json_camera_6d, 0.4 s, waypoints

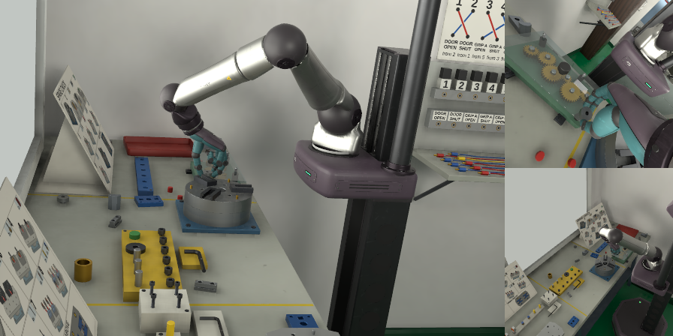R -123 10 1810, -11 95 30, 92 -2 39, 21, tips 15 28 124, 24 64 125, 6 63 125, -10 40 61, -21 40 55. Base. Camera 631, 11 -95 -30
{"arm": {"position": [-0.123, 0.010, 1.810], "rotation": [-0.379, -0.319, 0.869, 0.919, -0.018, 0.395], "gripper": 0.021, "thumb": [0.015, 0.028, 0.124], "index": [0.024, 0.064, 0.125], "middle": [0.006, 0.063, 0.125], "ring": [-0.010, 0.040, 0.061], "little": [-0.021, 0.040, 0.055]}, "base": [0.000, 0.000, 0.000]}

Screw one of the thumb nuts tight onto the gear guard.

{"arm": {"position": [-0.123, 0.011, 1.810], "rotation": [-0.197, -0.317, 0.928, 0.974, 0.041, 0.221], "gripper": 0.006, "thumb": [0.018, 0.051, 0.117], "index": [0.022, 0.051, 0.121], "middle": [0.005, 0.052, 0.120], "ring": [-0.010, 0.041, 0.057], "little": [-0.021, 0.040, 0.053]}, "base": [0.000, 0.000, 0.000]}
